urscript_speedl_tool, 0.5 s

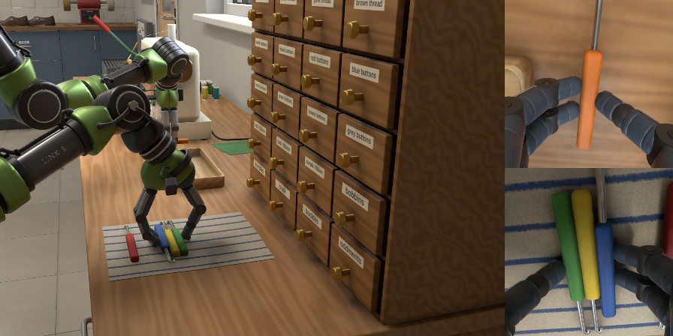R -139 406 880, 0 100 0, -96 0 -29, 38, tips 0 -28 145, 12 27 146, -12 28 146. L -221 381 1429, 0 100 0, -28 0 96, 10, tips 0 13 145, 12 -14 146, -12 -14 146. Base. Camera 426, 0 31 95, 100 -1 0

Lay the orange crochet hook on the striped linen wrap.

speedl(in_tool([0.000, -0.001, -0.020, 0.00, 0.00, 0.00]), a=5) # right
rq_move(165) # right
set_thumb([0.000, -0.020, 0.004]) # right
set_index([0.000, 0.018, 0.002]) # right
set_middle([0.000, 0.018, 0.002]) # right
speedl(in_tool([0.043, -0.151, -0.055, -0.09, -0.02, 0.27]), a=5) # left
rq_move(255) # left
set_thumb([0.000, -0.007, -0.004]) # left
set_index([0.000, 0.008, -0.003]) # left
set_middle([0.000, 0.008, -0.003]) # left
set_base([0.000, 0.000, 0.000])
